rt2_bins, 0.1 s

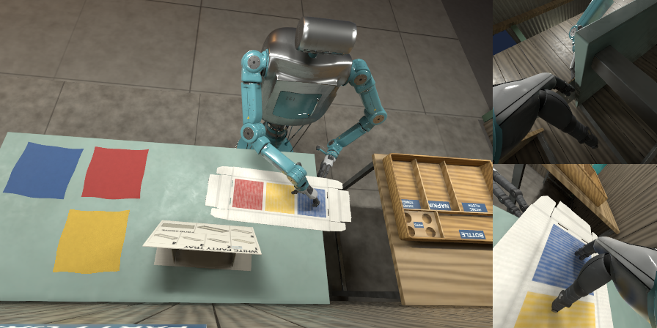R 543 72 820, 4 -4 -100, 43 90 -2, 96, tips 15 -12 123, 21 105 124, 4 106 125. L 386 205 733, 76 -36 -54, -48 23 -84, 96, tips 15 12 123, 21 -106 124, 4 -107 125. Base. Camera 960 -376 2076, -42 11 -90, 0 99 13

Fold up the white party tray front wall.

0 128 129 125 128 128 128 0 128 128 128 128 128 128 128 128 128 133 127 127 127 127 129 0 128 128 128 128 128 128 128 128 128 128 128 128
